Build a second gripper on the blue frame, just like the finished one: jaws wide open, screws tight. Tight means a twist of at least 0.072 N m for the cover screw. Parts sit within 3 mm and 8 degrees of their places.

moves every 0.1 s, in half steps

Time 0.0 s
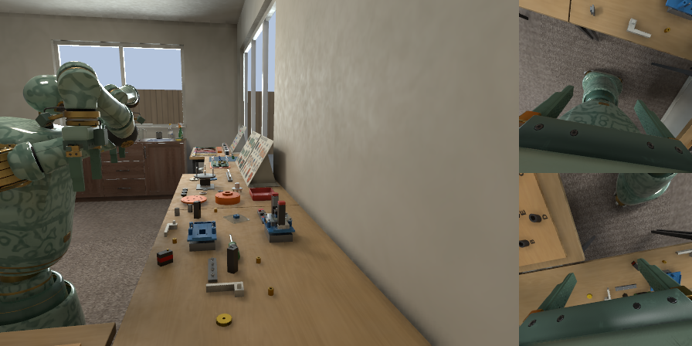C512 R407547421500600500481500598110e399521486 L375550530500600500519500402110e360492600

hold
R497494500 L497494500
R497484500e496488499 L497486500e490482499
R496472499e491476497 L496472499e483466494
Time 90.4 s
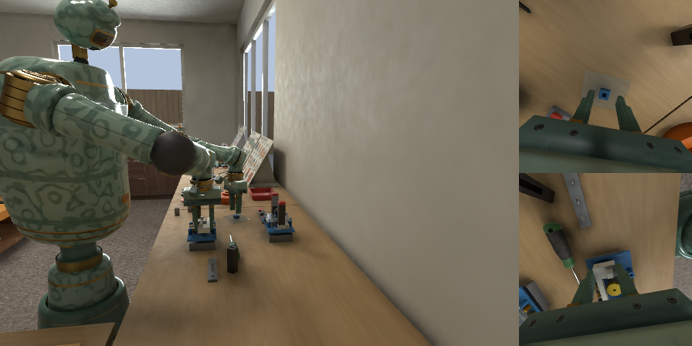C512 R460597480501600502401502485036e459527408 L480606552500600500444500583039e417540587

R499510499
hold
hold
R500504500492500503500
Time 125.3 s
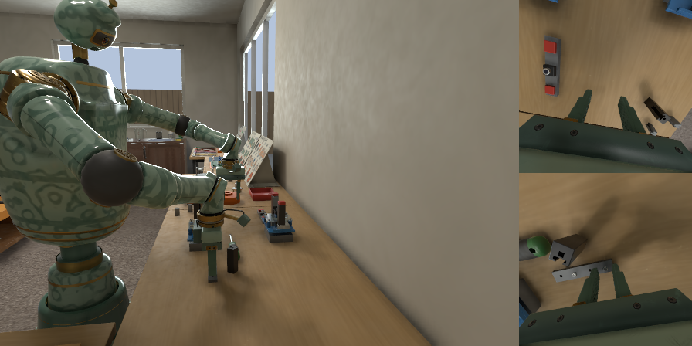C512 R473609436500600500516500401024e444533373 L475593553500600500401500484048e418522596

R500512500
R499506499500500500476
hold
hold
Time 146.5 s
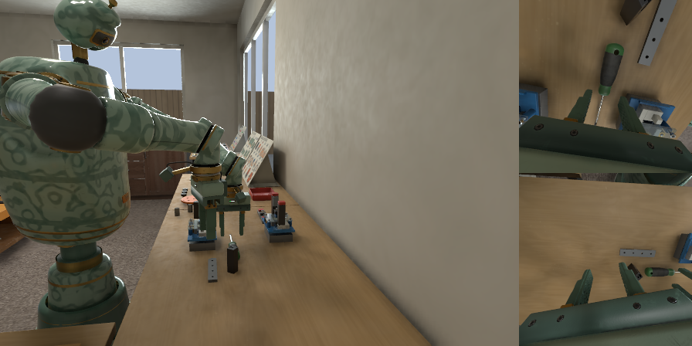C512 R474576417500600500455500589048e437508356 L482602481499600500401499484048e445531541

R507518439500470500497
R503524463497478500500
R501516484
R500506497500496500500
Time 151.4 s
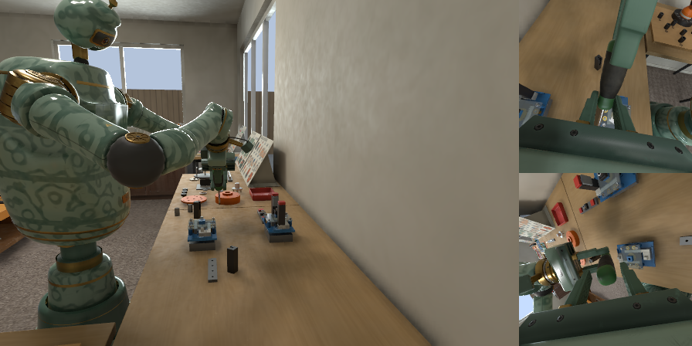C512 R471555485492575566508567426051e451526380 L471567492508571430401500489026e421535586

R490556552
R495546542
R496528524
hold
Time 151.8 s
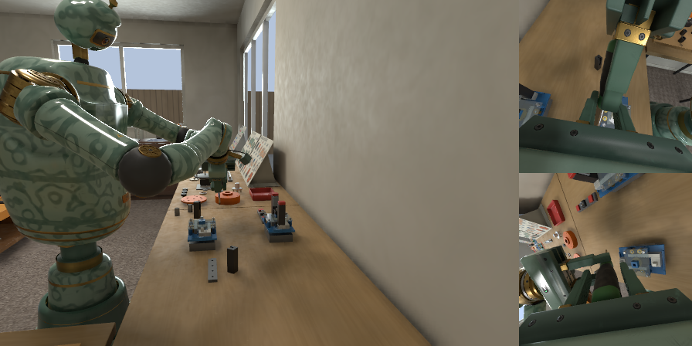C512 R470563492492575566508567426051e452533388 L471567492508571430401500489026e421535586

R500500500499502499500
R500498500499502499460
R499498501500500500460
R499498499500500500460
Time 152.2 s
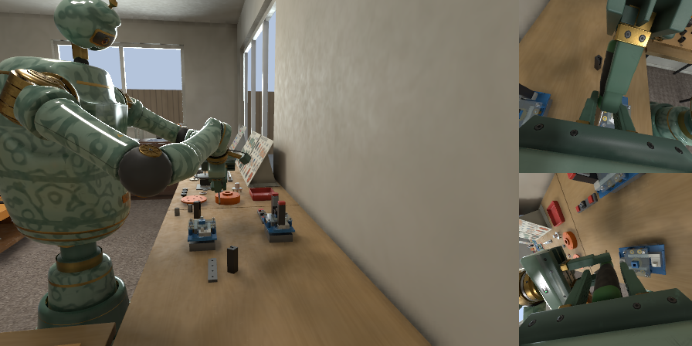C512 R470563492493575566508566426050e452532388 L471567492508571430401500489026e421535586

hold
R499500499500500500463
hold
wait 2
R499498501 L499498499500500500520
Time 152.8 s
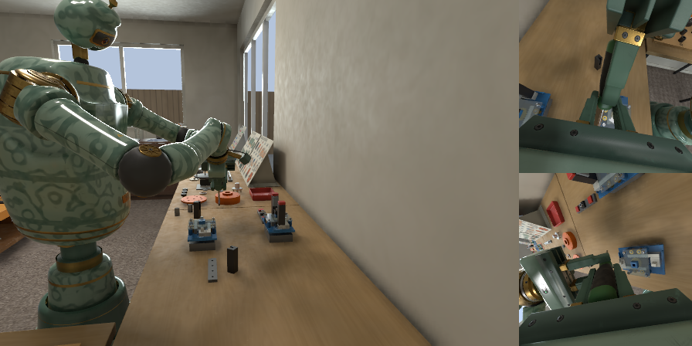C512 R470563492493575566508566425029e452532388 L471567492508571430401500489026e421535586

hold
hold
hold
L497490509
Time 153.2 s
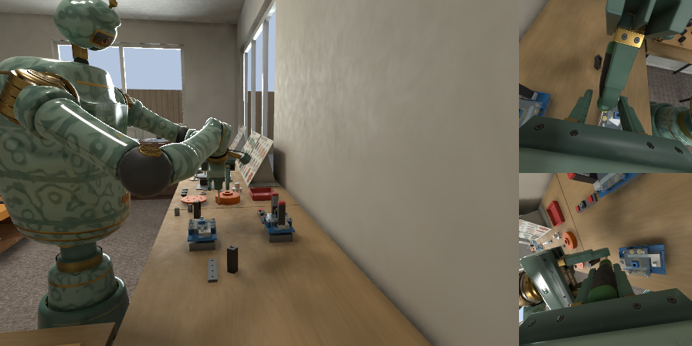C512 R470563492493575566508566426029e452532388 L471567492508571430401500489046e421535586

L493476521
L493462535
L493450547
R499498499499494499500 L492462557499500501516
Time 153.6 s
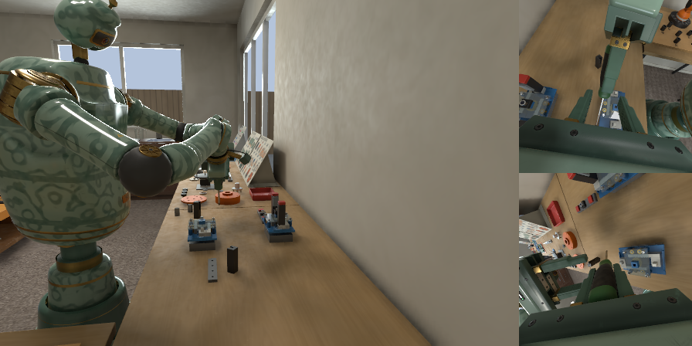C512 R470563492493575566508566426029e452532388 L470558500509571430401501488046e419530592

R496498496494482497500 L485500567
R493498496489468497500 L478532582500500500528
R493496496484456496500 L472548602
R491494494483450494500 L468552615500502500514
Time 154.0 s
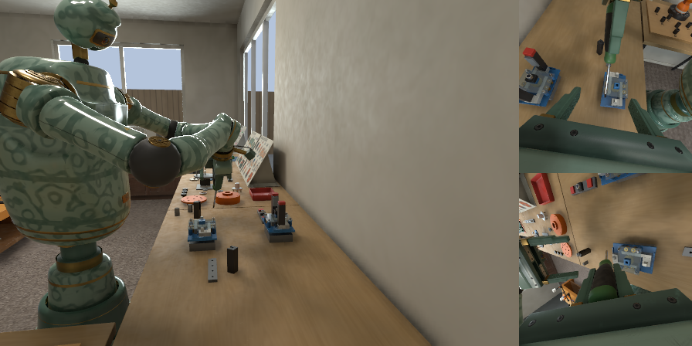C512 R469562491479581555530559425029e455529392 L465565519509571430401500488099e405528601

R493494493482446493500 L463556618
R493494490482446490500 L465550609
R494494492483446489500 L471540592
R494494492484446487500 L479526564
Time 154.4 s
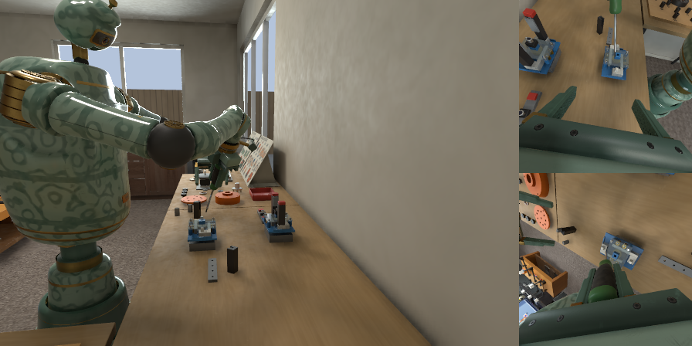C512 R468561489467588534562547437029e460522402 L458575541508570430401500489100e389524608

R497496492486446486500 L490512530
R497496492489446483500
R496496493491446483500
R496498493491446483500
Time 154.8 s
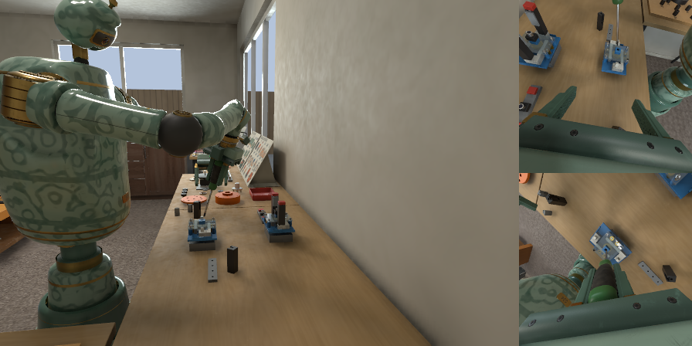C512 R467561487469594513587534465029e462517411 L457576543508571430401500489100e387523609

R497498494493446482500
R497498497494446480500
R497498497497446480500
R499498499500446480500
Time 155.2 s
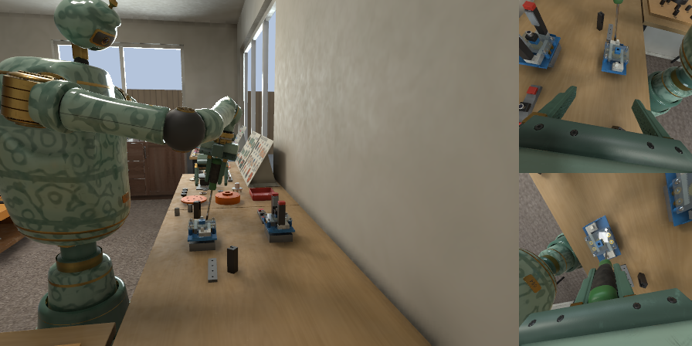C512 R467561487481598500598519502029e463515416 L457576543508571430401500489100e387523609

R497498500503446480500
R497498500503446480500
R497500500504450482500
R499500501506456486500
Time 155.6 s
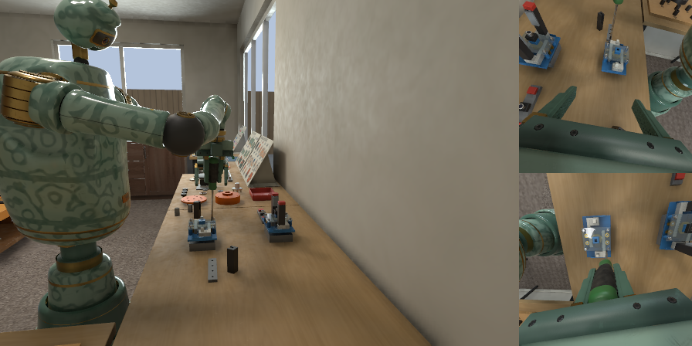C512 R467561487495600498592505540029e462518417 L457576543508571430401500489100e387523609

R499502501504466490500
R500502500504478493500
R500500500501490496500
hold
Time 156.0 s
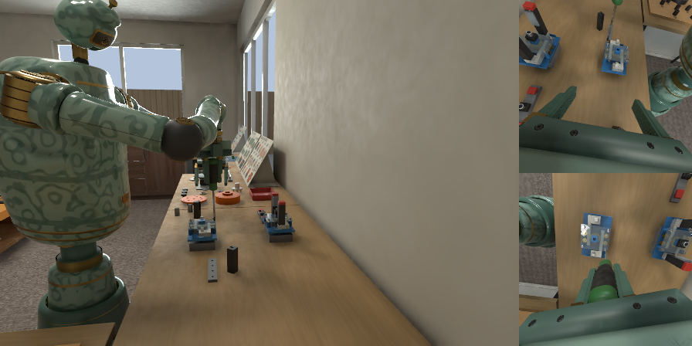C512 R467561487500600500585500552029e461521416 L457576543508571430401500489100e387523609

hold
hold
R497506500500500503500
R497512500
R499516501500502503500
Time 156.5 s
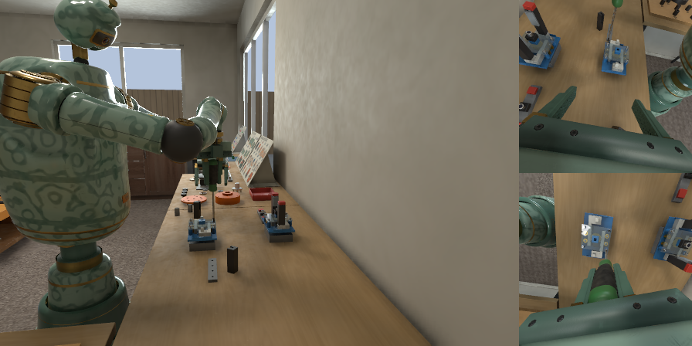C512 R467563487499600499585501552029e461522417 L457576543508571430401500489100e387523609

R500514500501510501500
R500506500500548500500
R499502499500590500500 L500500500
R499500499500612500500
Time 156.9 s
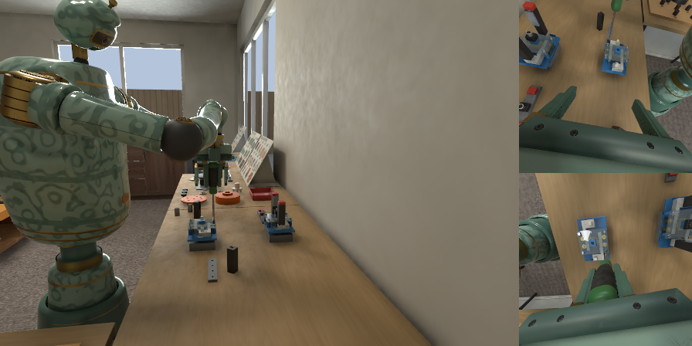C512 R467564487498600500598502520029e462520416 L457576543508571430401500489100e387523609

R499500499500614500500
R499500499500614500500
R497500500500614500500
R497500500500614500500e504472499
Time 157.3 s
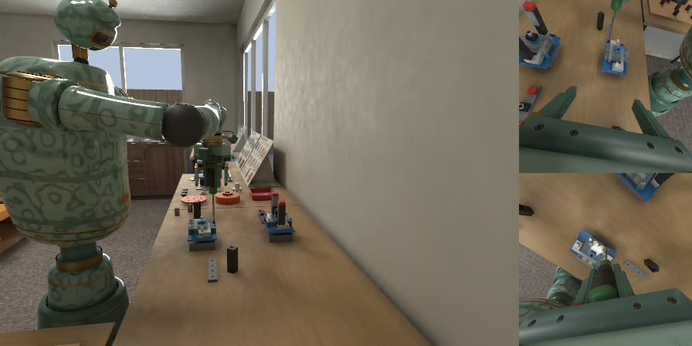C512 R467564487499600502580502440029e463512414 L457576543508571430401500489100e388523609

R499500501500614500500
R499500501500614500500
R499500501500614500500
R499500501500612500500
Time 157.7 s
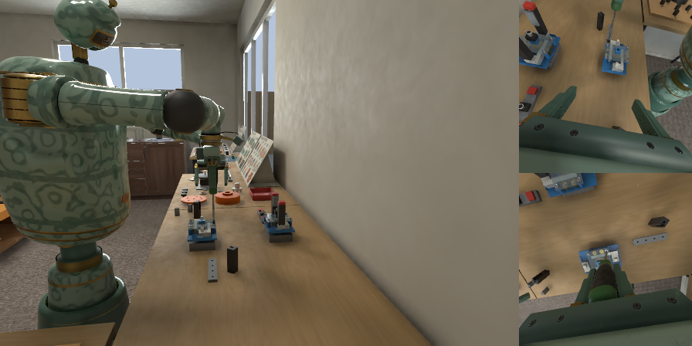C512 R467564487501600502508502400029e464505414 L457576543508571430401500489100e388523609

R500500500500614500500
R500502500500614500500
R500502500500614500500
R500502500501614501500
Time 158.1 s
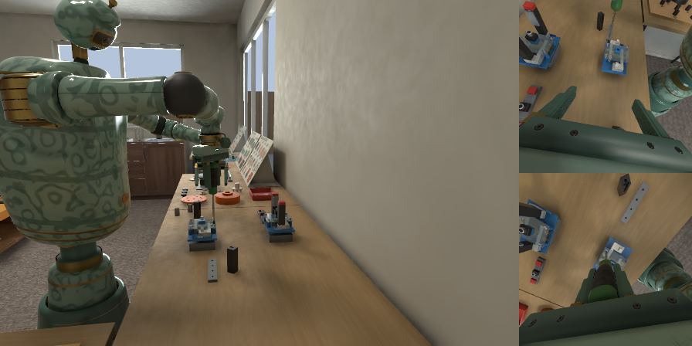C512 R467564488503600501431502428029e464497416 L457576543508571430401500489100e388523609

R500502500501614501500
R499502499499614501500
R497502500499614501500
R499502499500614500500
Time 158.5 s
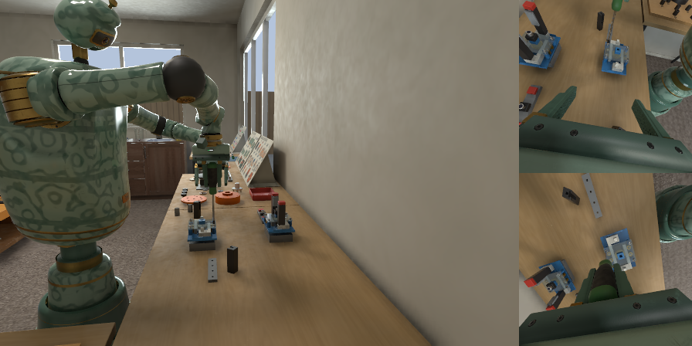C512 R467564488502600499400502504029e463489419 L457576543508571430401500489100e388523609

R499502499500614500500
R499502499501614501500
R499502499501614501500
R499502499500612500500
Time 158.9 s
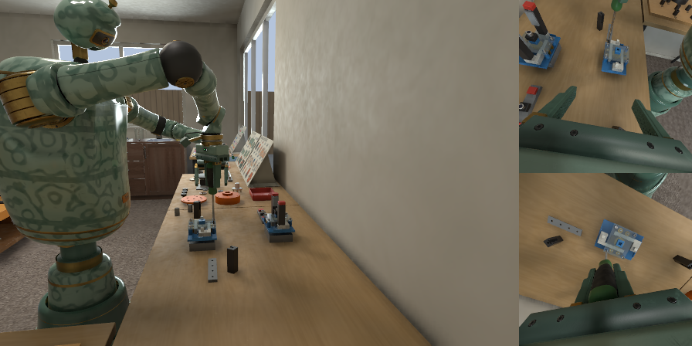C512 R467564487501600499437502578029e461481422 L457576543508571430401500489100e388523609

R499502499499614501500
R499502499499614501500
R497502497500614500500
R497502497500612500500
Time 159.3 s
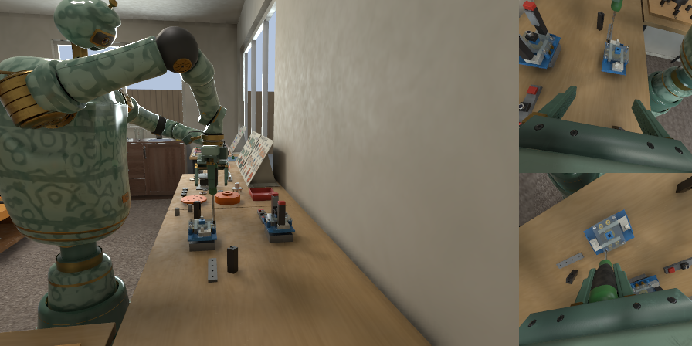C512 R467564487499600499506502600029e458473426 L457576543508571430401500489100e388523609

R496502499499614501500e489478517
R497502500499614501500
R497502500499614501500
R494502500500614500500
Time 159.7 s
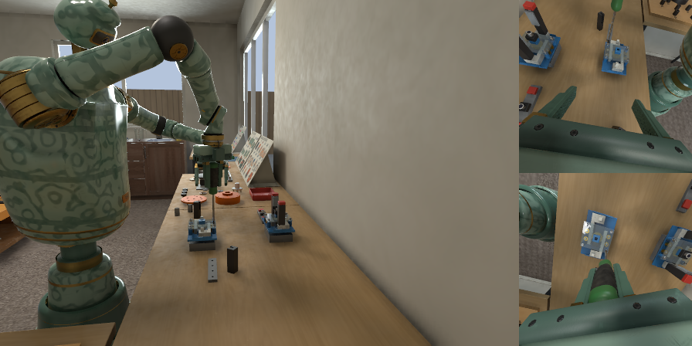C512 R467564487498600500585502553029e455466430 L457576543508571430401500489100e388523609

R494502500499604501500e457450558
R496502501499566501500
R497502500
R497502500499504499500
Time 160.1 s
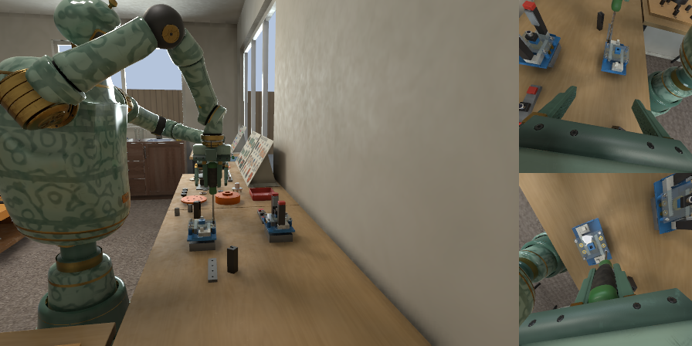C512 R467565487498600501600501505029e449459438 L457576543508571430401500489100e388523609

hold
hold
R499494499499470501500
R500488500499440501500e514510477
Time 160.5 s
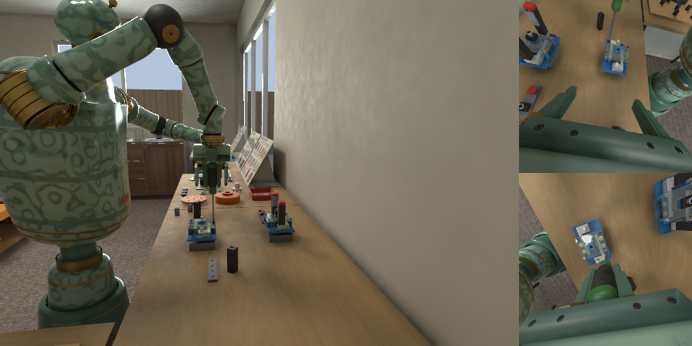C512 R467564487499600501600501506029e449460437 L457576543508571430401500489100e388523609

R501486499500412500500e521518467
R499490499501392501500e534538455
R500494500500382500500e538552453
R503498500500382500500
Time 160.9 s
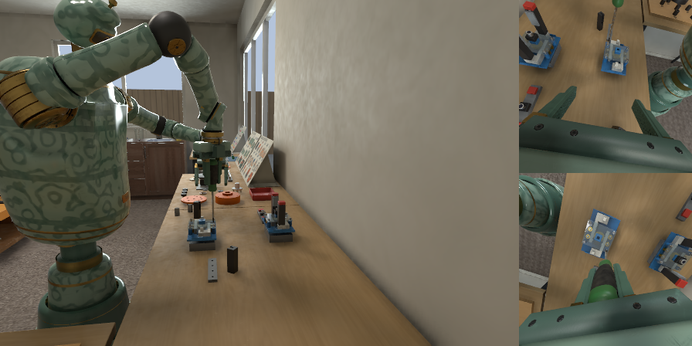C512 R467562487498600499564502576029e455467429 L457576543508571430401500489100e387523609

R501500499500382500500
R500498500500382500500
R500498500500382500500
R500500500500382500500
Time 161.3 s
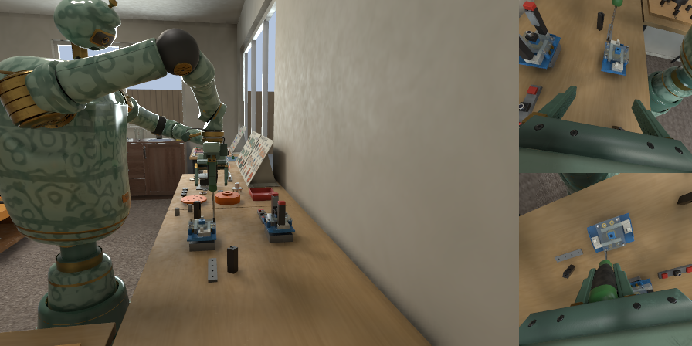C512 R468562487500600498482502598029e460476423 L457576543508571430401500489100e387523609

R499500501500380500500
R499500501500380500500
R497500500500382500500
R497500500500382500500
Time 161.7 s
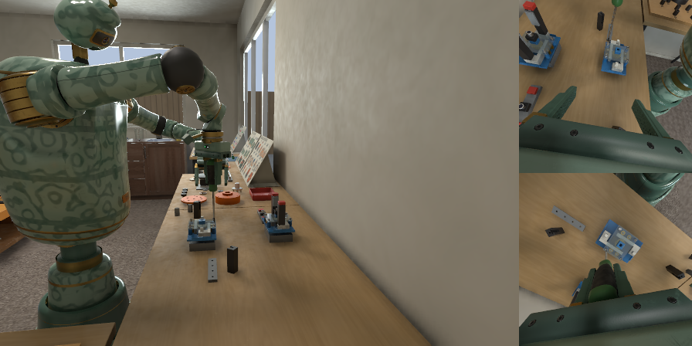C512 R467562488501600499413501549029e463486419 L457576543508571430401500489100e388523609

R499498501499382499500
R497498503499382499500
R497500500500380500500
R497502500500380500500
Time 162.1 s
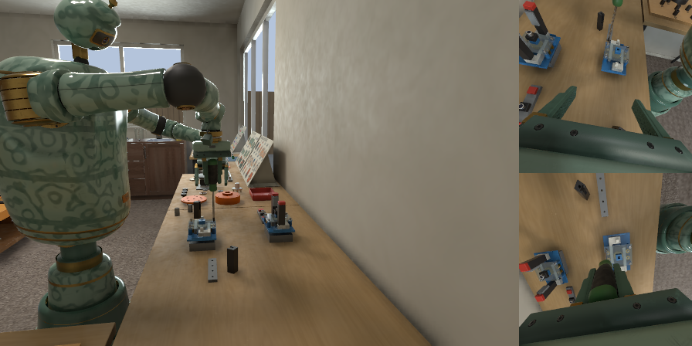C512 R467562488502600500407502464029e464494417 L457576543508571430401500489100e388523609

R497500500500380500500
R497498500500382500500
R497498500500382500500
R499500499500382500500
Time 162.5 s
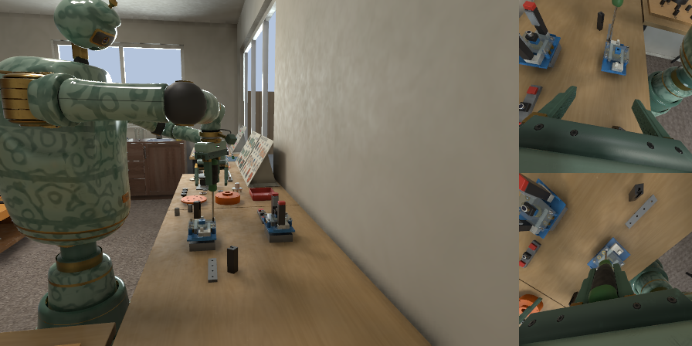C512 R466562488501600501469501405029e464503415 L457576543508571430401500489100e388523609

R499500499500380500500
R499500499500380500500
R499500499500382500500
R499498499500382500500
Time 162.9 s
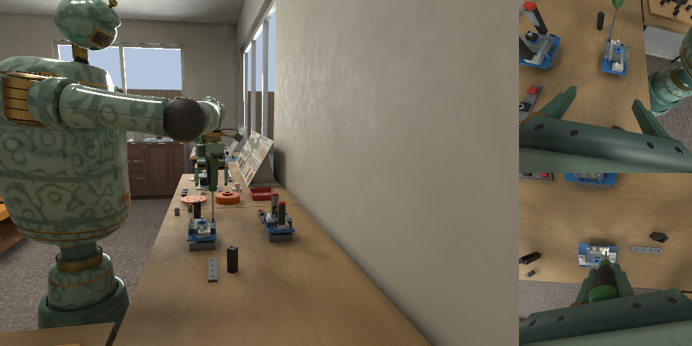C512 R466562487500600501554501416029e463511415 L457576543508571430401500489100e388523609

R499498499500380500500
R499498499500380500500
R499500499500382500500
R500502497500390500500
